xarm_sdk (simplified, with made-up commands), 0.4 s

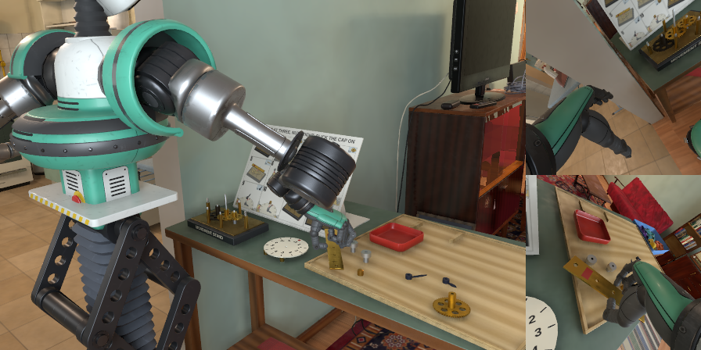R 403 -281 869, 3 -6 -100, 65 -76 6, 15, tips 17 26 106, 17 67 108, 6 45 63, -10 43 56, -22 42 51. L 229 381 942, 0 1 -100, -100 0 0, 96, tips 15 12 123, 21 -106 124, 4 -106 125, -13 -107 122, -28 -104 102. Base. Camera -470 -890 1390, 69 66 -29, 68 -73 -5
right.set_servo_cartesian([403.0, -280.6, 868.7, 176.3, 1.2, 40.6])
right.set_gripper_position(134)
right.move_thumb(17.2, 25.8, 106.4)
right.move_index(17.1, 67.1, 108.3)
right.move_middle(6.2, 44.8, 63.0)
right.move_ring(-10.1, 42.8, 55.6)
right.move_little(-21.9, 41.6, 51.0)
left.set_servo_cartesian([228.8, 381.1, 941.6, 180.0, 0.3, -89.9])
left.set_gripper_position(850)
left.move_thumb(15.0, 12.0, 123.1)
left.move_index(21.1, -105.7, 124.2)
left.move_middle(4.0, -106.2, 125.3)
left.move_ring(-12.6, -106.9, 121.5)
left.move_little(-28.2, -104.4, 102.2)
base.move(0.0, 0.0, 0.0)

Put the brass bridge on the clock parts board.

right.set_servo_cartesian([402.8, -283.2, 832.0, 176.2, 1.2, 40.6])
right.set_gripper_position(3)
right.move_thumb(16.1, 31.7, 103.6)
right.move_index(18.8, 58.0, 103.6)
right.move_middle(6.2, 44.8, 62.9)
right.move_ring(-10.6, 42.3, 56.0)
right.move_little(-21.4, 41.2, 51.5)
left.set_servo_cartesian([228.8, 381.5, 941.5, 180.0, 0.3, -89.9])
